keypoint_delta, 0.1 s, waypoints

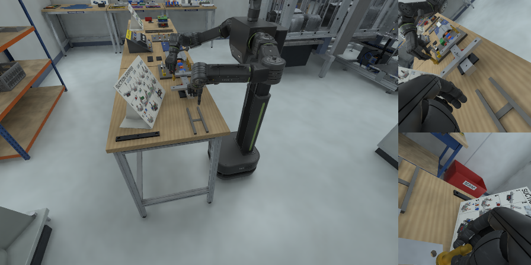R -156 527 1152, -2 100 -6, -28 -6 -96, 3, tips 13 31 104, 21 49 105, 5 44 105, -9 36 47, -19 35 43. L 1 503 805, 0 100 0, 23 0 -97, 64, tips 12 -1 105, 17 -77 105, 4 -77 105, -11 -78 102, -23 -79 90. Base. Camera 1595, 1 67 74, 100 -2 0

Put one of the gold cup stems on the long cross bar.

R500520473499499499501501509t501510497i498492497m500499500r500500500l501499501 L500499501t500500500i500500500m500500500r500500500l500501501 B499500500
